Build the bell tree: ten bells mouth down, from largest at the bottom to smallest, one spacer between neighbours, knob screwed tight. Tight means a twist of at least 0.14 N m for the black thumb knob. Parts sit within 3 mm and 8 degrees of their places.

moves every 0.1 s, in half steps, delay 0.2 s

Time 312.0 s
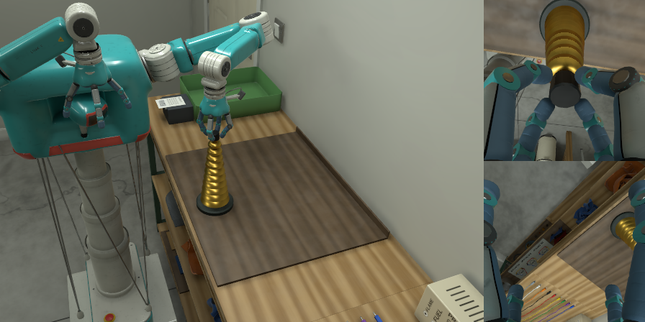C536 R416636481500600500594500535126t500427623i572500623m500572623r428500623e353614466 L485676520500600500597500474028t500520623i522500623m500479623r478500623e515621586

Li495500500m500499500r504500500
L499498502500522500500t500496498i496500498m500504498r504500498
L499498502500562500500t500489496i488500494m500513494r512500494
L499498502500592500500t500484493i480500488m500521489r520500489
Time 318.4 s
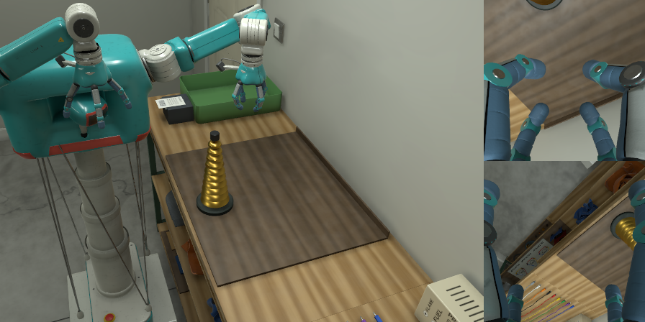C536 R416636481500600500594500535126t500427623i572500623m500572623r428500623e353614466 L510655530500600500443499582047t500530623i530500623m500470623r470500623e511619600

hold
hold
hold
hold
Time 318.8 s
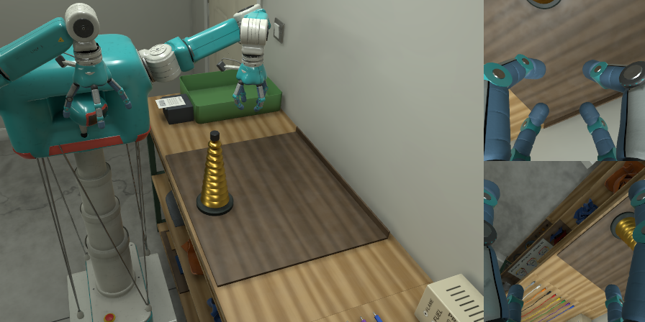C536 R416636481500600500594500535126t500427623i572500623m500572623r428500623e353614466 L511655530500600501443500582047t500530623i530500623m500470623r470500623e511619600

hold
hold
hold
hold
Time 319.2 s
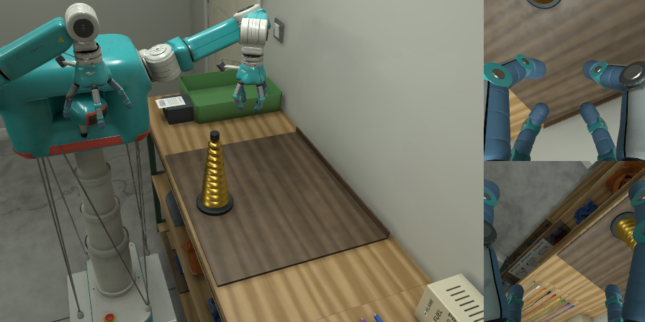C536 R416636481500600500594500535126t500427623i572500623m500572623r428500623e353614466 L511655530500600501443500582047t500530623i530500623m500470623r470500623e511619600

done
